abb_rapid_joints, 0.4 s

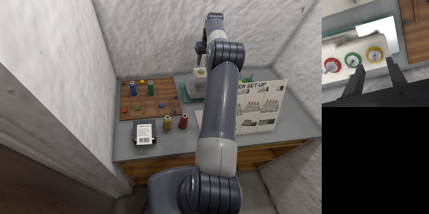R joints 16 67 26 0 86 -17, 695 -181 251, 0 -1 -100, -2 100 -1, 42. Torso joints 591. Base. Head -7 54. Camera 15 144 818, 58 -7 -81, -13 -99 0
MoveAbsJ [15.9,67.1,26.4,-0.2,86.1,-16.8], vmax, fine, tool0;
g_MoveTo 42.4;
Set_torso [591.5];
Set_base [0.0,0.0,0.0];
Set_head [-7.3,54.0];

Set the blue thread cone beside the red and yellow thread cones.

MoveAbsJ [15.8,67.0,26.5,-0.3,86.0,-16.7], vmax, fine, tool0;
g_MoveTo 42.9;
Set_base [0.0,16.2,0.0];
Set_head [-7.2,53.9];
